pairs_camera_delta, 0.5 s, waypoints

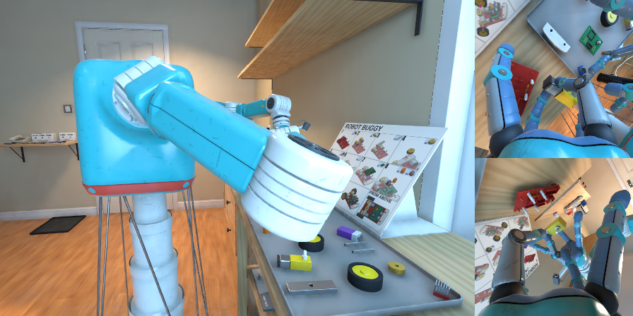R 133 11 755, 14 21 97, -11 -97 23, 37, tips 0 -25 123, 92 0 112, 0 25 123, -95 0 109. L 164 16 826, 8 97 -25, 16 -26 -95, 11, tips 0 12 122, 76 0 121, 0 -13 122, -81 0 120. Base. Camera 1111, -1 -98 -17

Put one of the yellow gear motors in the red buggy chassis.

R: position x=+0 y=+4 z=-13 rotation rx=-3.1 ry=+0.1 rz=+0.8 grip=+10 thumb thumb_x=+0 thumb_y=-5 thumb_z=+0 index index_x=+4 index_y=+0 index_z=-3 middle middle_x=+0 middle_y=+5 middle_z=+0 ring ring_x=-1 ring_y=+0 ring_z=-1 | L: position x=-2 y=+1 z=+5 rotation rx=+1.0 ry=+3.6 rz=+0.3 grip=-11 thumb thumb_x=+0 thumb_y=-24 thumb_z=-18 index index_x=+0 index_y=+0 index_z=+0 middle middle_x=+0 middle_y=+34 middle_z=-29 ring ring_x=-4 ring_y=+0 ring_z=-3 | base forward=+0 left=+0 turn_left=+0.0
